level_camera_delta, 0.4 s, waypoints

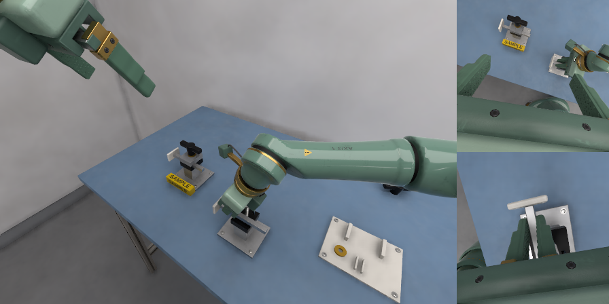R 3 425 313, -31 93 21, 58 1 82, 11. L -160 96 285, 25 81 52, 88 3 -47, 110. Base. Camera 1376, 0 63 78, 100 0 0

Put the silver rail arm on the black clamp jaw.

R501509501500501500489 L500500500 B500500500
